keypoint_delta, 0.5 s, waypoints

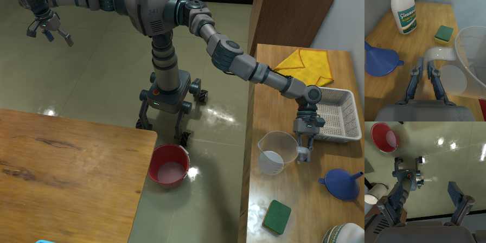R -579 686 836, 0 100 0, -93 0 36, 96. L 378 794 310, -12 46 -88, -99 0 13, 9. Base. Camera 1712, -5 86 51, 100 6 0

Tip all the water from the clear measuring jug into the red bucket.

R500500500 L500503500472502504526502497 B500500500
